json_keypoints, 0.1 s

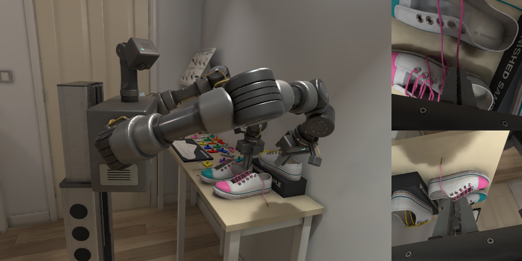R 568 -158 213, -20 55 -81, -94 -34 0, 12. L 524 82 100, -6 16 -99, 94 34 0, 3. Base. Camera 228 -906 507, 7 97 -25, 100 -6 4
{"right": {"points": [591.7, -224.0, 310.5, 583.0, -152.1, 213.5, 552.5, -163.2, 213.4]}, "left": {"points": [530.8, 62.4, 218.4, 534.6, 85.6, 100.2, 512.8, 77.6, 100.2]}, "base": [0.0, 0.0, 0.000]}

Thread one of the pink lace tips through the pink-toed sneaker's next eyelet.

{"right": {"points": [591.6, -223.9, 310.6, 582.9, -152.0, 213.6, 552.4, -163.1, 213.5]}, "left": {"points": [533.7, 55.9, 217.3, 538.7, 79.4, 99.0, 514.5, 70.6, 99.0]}}
